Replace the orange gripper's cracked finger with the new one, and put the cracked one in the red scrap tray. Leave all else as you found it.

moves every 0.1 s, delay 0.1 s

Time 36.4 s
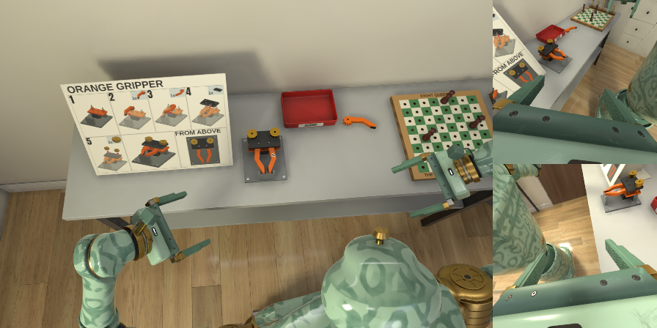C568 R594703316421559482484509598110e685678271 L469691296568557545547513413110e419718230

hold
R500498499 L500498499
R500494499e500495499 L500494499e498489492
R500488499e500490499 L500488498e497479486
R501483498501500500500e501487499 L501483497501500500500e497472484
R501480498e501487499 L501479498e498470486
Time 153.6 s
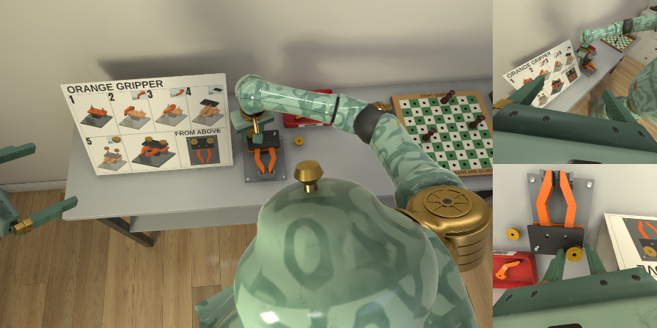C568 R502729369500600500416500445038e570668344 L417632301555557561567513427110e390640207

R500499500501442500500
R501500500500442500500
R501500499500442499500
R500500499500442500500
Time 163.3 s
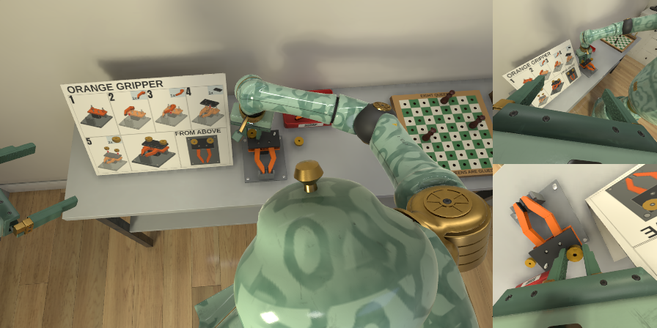C568 R503730369500600500408500540037e570668344 L418632301555557561567513427110e390640207

hold
R500500499500502501500
hold
hold
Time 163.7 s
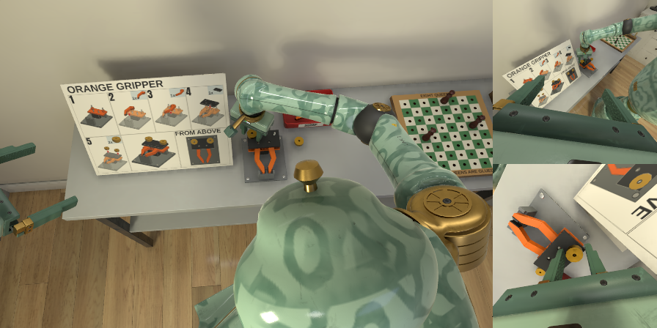C568 R502730369500600500413500549038e570668344 L417632301555557561567513427110e390640207

hold
R500500500500480500500
R501500500500460500500
R501500500500448500500
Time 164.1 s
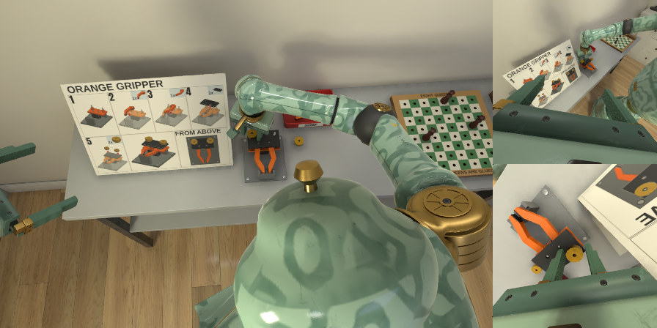C568 R502730369500600500403500524038e570669344 L417632301555557561567513427110e390640207

R500499500501445500500
R500499499501442500500
R500500499500441500500
R501500500500442500500
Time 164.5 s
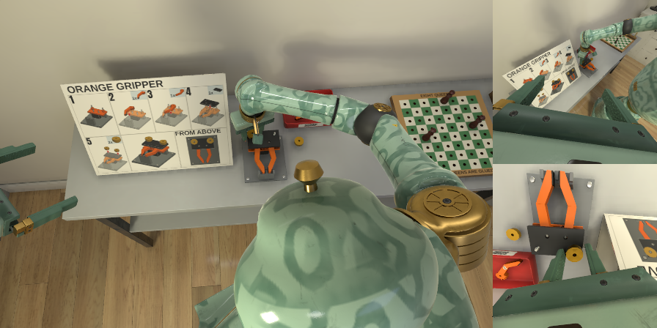C568 R502730369499600500411500455038e570669344 L417632301555557561567513427110e390640207

R500499500500442500500
R500499500501442500500
R500500500501442500500
R500500500501442500500
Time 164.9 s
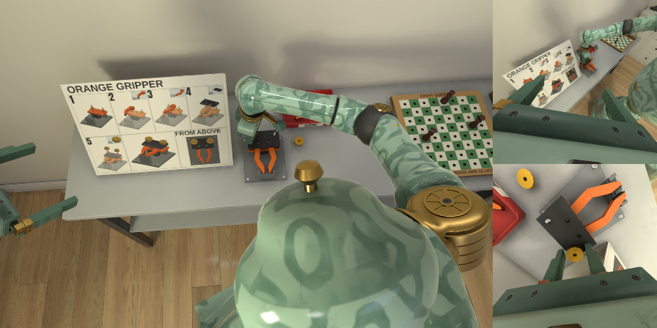C568 R502730369499600500484500401038e570669343 L417632301555557561567513427110e390640207

R500500500500441499500
R500499499500442499500
R501499499500442500500
R501499500500442501500
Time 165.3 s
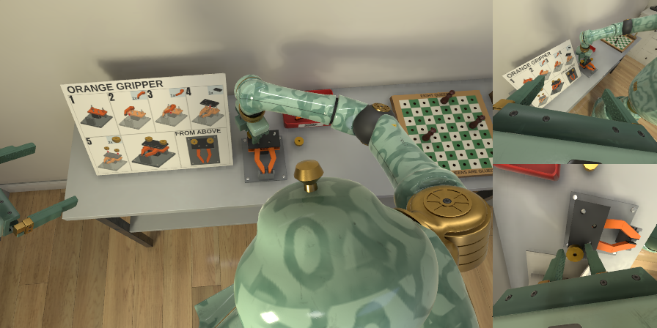C568 R502730369500600500563500422038e570669344 L417632301555557561567513427110e390640207

R501500500501441500500
R500500500501442500500
R500500500500442500500
R500499500500442500500
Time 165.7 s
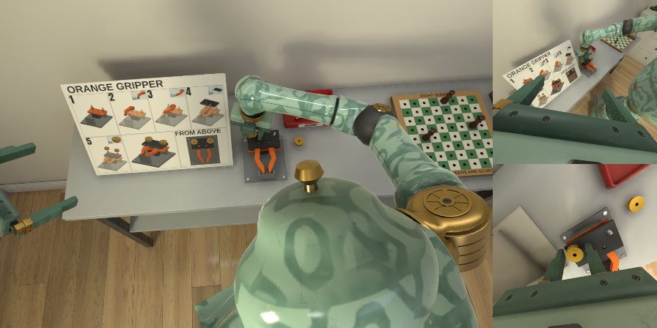C568 R502730369500600500600500494038e570669343 L417632301555557561567513427110e390640207

R500499500501442500500
R500500500501446500500
R500500499500452500480
R500500499500470500500
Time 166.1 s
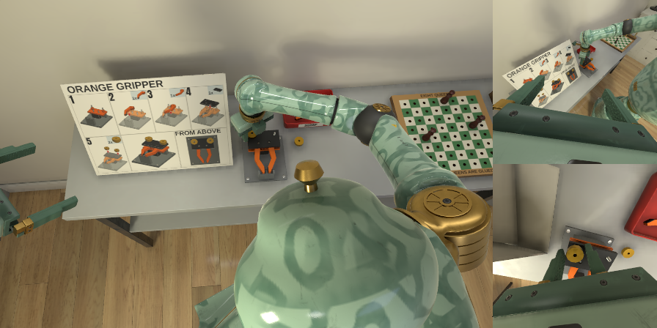C568 R502730369500600500575500566029e570669343 L417632301555557561567513427110e390640207

hold
hold
R500499500500503500500
R500499500500519500500
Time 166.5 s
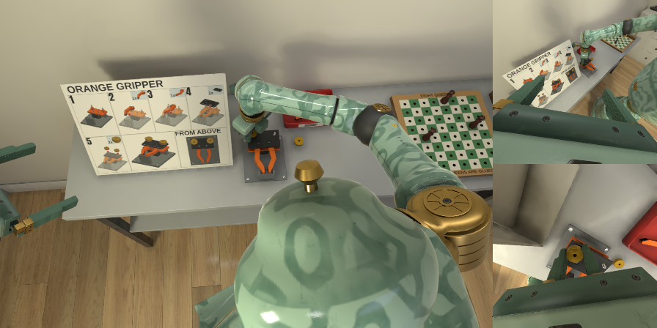C568 R502730369500600500569500572028e570669343 L417632301555557561567513427110e390640207

R500499500500538500500
R500499499500551501500
R500499499500556501500
R500499499499558500500
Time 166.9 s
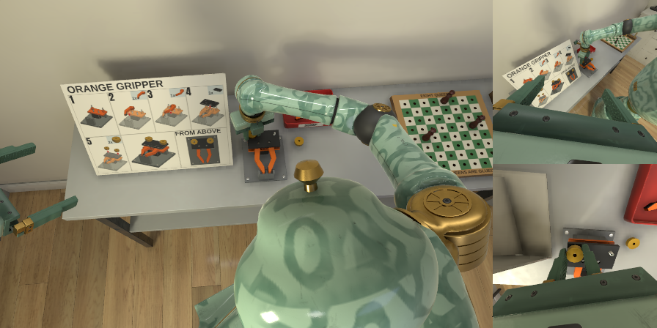C568 R503730369500600501599500515028e570669344 L417632301555557561567513427110e390640207

R500499499499559500500
R500499499500559501500
R500499499500558500500
R500499499500558500500
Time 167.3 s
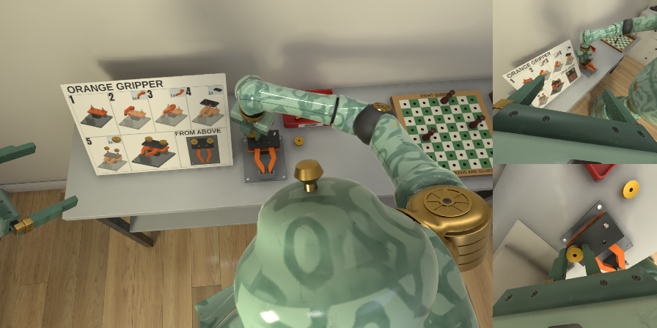C568 R503730369500600500577500436028e570668344 L417632301555557561567513427110e390640207

R500499499500558501500e500503498
R500500499500558501500
R500500500500558501500
R500500500500558500500
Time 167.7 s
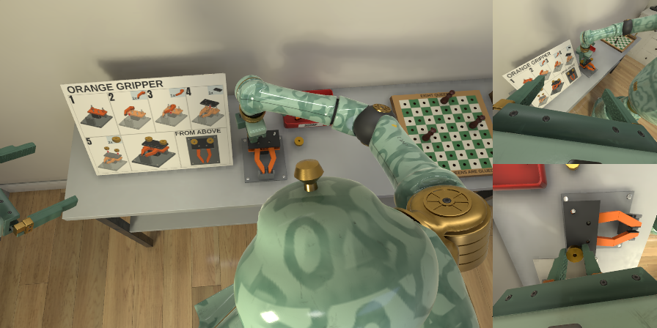C568 R503730369500600500505500400028e570669343 L418632301555557561567513427110e390640207

R500500500499558500500
R500500500500558501500
R500500500500558501500
R500500500500558500500
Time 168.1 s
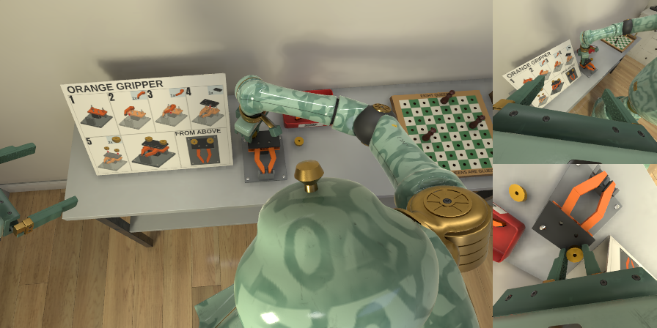C568 R503730369500600500429500430028e570669343 L417632301555557561567513427110e390640207

R500500500499558500500
R500500500499559501500
R500500500500558501500
R500500500500554501500
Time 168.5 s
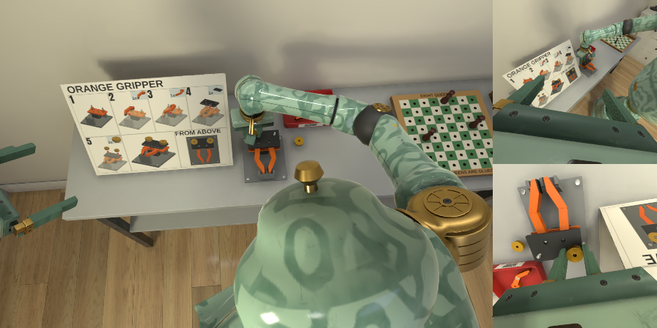C568 R503730369500600500400500505028e570668344 L417632301555557561567513427110e390640207

R500500500500548500510
R500500500500530500500
R500500500500511501500
hold
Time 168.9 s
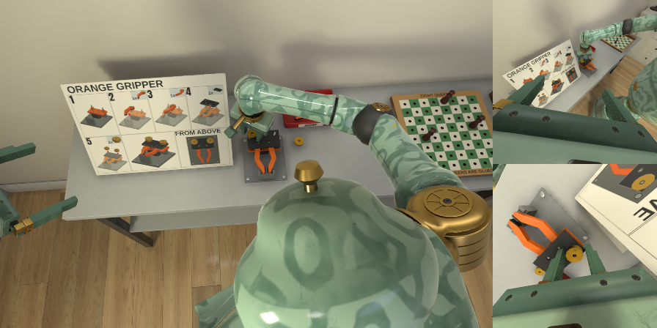C568 R502730369500600500413500549038e570668344 L417632301555557561567513427110e390640207

hold
R500499499
hold
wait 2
R500500500500481500500
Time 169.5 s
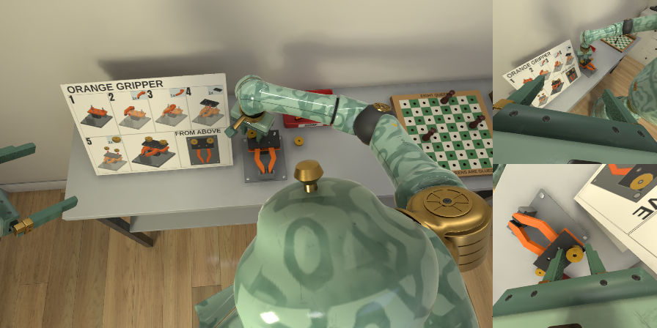C568 R502730369499600500413500549038e570668344 L417632301555557561567513427110e390640207

R500500500500461500500
R500499500500448500500
R501499499501444500500
R500499499501442500500
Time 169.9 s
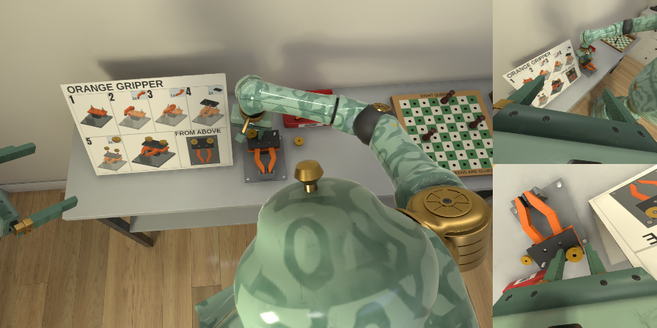C568 R502730369500600500400500495038e570668344 L417632301555557561567513427110e390640207

R500500500500441500500
R500500500500442500500
R501499500500442500500
R501499500501442500500
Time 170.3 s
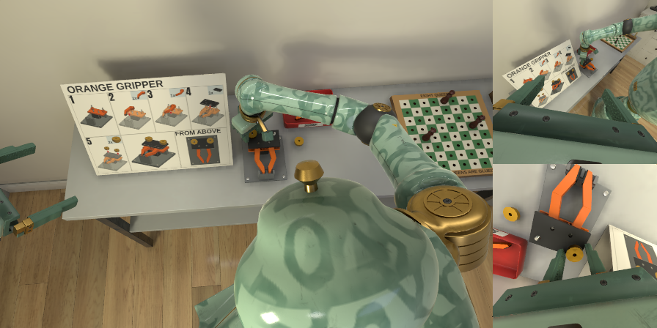C568 R502730369499600500437499422038e570668344 L417632301555557561567513427110e390640207

R500499500501442500500
R500500499501442500500
R500500500500442499500
R500500500500441499500
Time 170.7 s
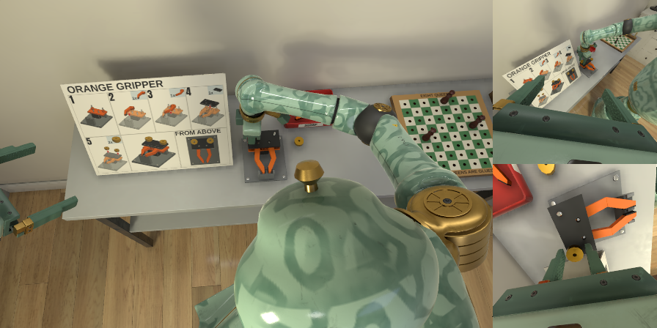C568 R502730369499600500516500401038e570668344 L417632301555557561567513427110e390640207

R500499500500442500500
R501499499500442500500
R501499500501442500500
R500500500501442500500
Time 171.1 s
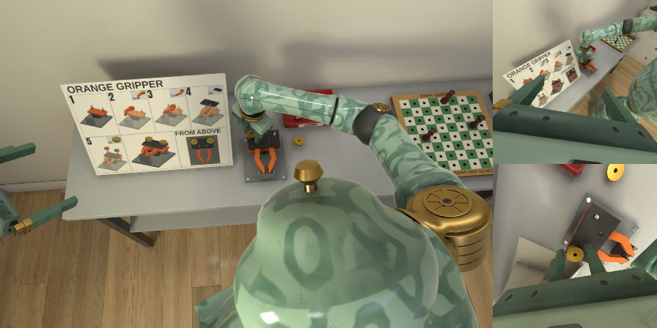C568 R503730369500600500584500446038e570668344 L417632301555557561567513427110e390640207

R500500500500442500500
R500500499500442500500
R500499500500443500500
R501499500500446500500
